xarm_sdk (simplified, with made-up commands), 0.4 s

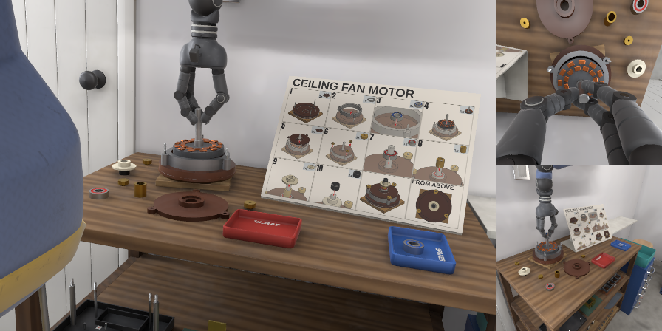R 855 -10 162, 0 0 -100, -5 100 0, 0, tips 0 -11 175, 15 13 179, -15 -1 176. Base. Camera -189 -428 350, 93 26 -26, 29 -96 7
arm.set_servo_cartesian([854.9, -10.5, 161.5, -179.9, 0.0, -177.1])
arm.set_gripper_position(0)
arm.move_thumb(0.0, -11.1, 175.3)
arm.move_index(15.2, 12.7, 179.0)
arm.move_middle(-15.2, -0.8, 175.9)
base.move(0.0, 0.0, 0.0)

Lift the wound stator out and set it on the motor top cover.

arm.set_servo_cartesian([850.5, -11.7, 205.3, -179.9, -0.1, -177.1])
arm.move_thumb(0.0, 4.5, 167.6)
arm.move_index(15.2, -5.3, 171.0)
arm.move_middle(-15.2, -10.8, 170.9)
